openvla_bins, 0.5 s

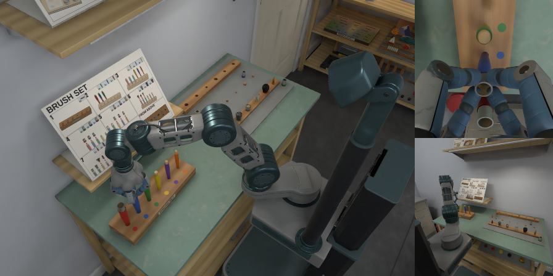R -256 189 1173, -1 65 76, 17 75 -64, 15, tips 0 -17 155, 17 0 155, 0 17 155, -17 0 155. Base. Camera 1184, 0 -65 -76

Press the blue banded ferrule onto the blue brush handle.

128 123 122 128 128 128 1 128 128 128 128 128 128 128 128 128 128 128 128 128 128 128
